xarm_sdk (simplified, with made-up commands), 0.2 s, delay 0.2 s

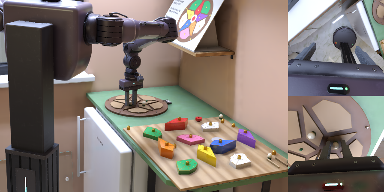R 507 -187 35, 0 -1 -100, -77 63 0, 28. L 358 217 415, 0 0 -100, 0 -100 0, 110. Base. Camera -1447 -762 755, 92 24 -32, 27 -96 5
right.set_servo_cartesian([507.4, -186.6, 34.7, -179.9, -0.4, -129.3])
right.set_gripper_position(218)
left.set_servo_cartesian([357.8, 217.5, 415.1, 179.9, 0.1, 0.0])
left.set_gripper_position(850)
base.move(0.0, 0.0, 0.0)

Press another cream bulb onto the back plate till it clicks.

right.set_servo_cartesian([503.4, -205.2, 55.6, -179.7, -1.6, -124.5])
left.set_servo_cartesian([358.0, 217.7, 415.0, 180.0, 0.1, 0.0])
